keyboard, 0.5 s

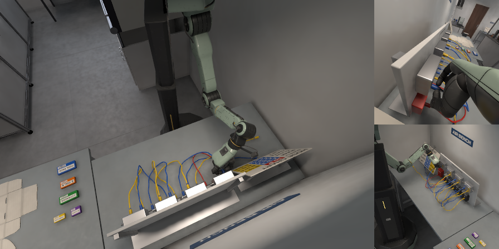R 175 919 231, 14 94 -30, -94 3 -34, 5, tips 21 41 128, 24 74 131, 8 54 75, -13 52 67. Base. Camera 1968, -1 87 48, 100 1 0

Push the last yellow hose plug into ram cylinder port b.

> a5 r17 w10 thumb 1 -1 1 index 1 -1 0 middle 0 -2 11 ring 0 -3 10
